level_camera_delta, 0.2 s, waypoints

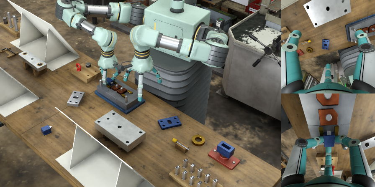R -152 1173 1559, -2 100 1, -97 -1 -24, 25, tips 0 -19 144, 19 14 146, -15 10 146. L 11 992 1278, 0 100 0, -82 0 57, 142, tips 0 82 147, 71 -41 147, -71 -41 147. Camera 1243, 0 63 78, 100 -1 0

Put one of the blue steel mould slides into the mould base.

R507498491499500500485t500506498i488487493m506497497 L501500499500500500500
